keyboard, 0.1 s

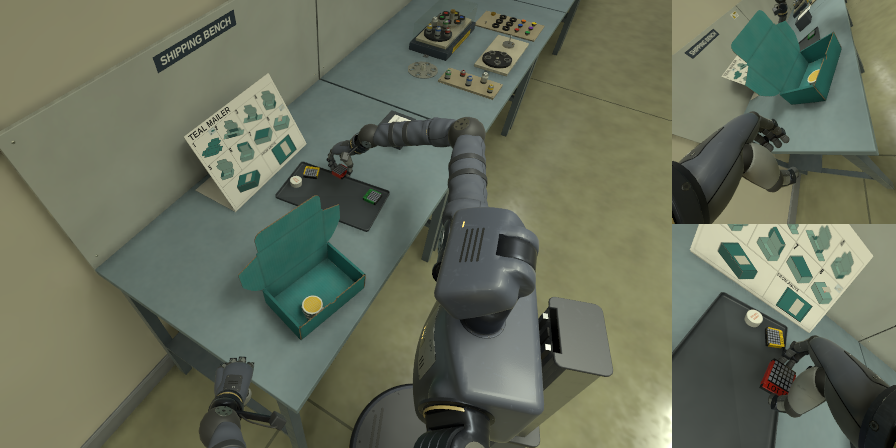R 9 1073 1123, 0 100 0, -77 0 64, 48, tips 15 16 125, 24 78 125, 6 79 125, -10 41 58, -21 40 52. L -215 1019 354, -10 98 17, -3 17 -99, 40, tips 14 -19 124, 21 -74 126, 4 -74 125, -13 -75 121, -27 -77 109. Base. Camera 1152, -1 77 63, 100 1 0

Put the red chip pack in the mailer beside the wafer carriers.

R> x14 thumb 0 4 0 index 0 -1 0 middle 0 -1 0 ring -1 1 2 L> x1
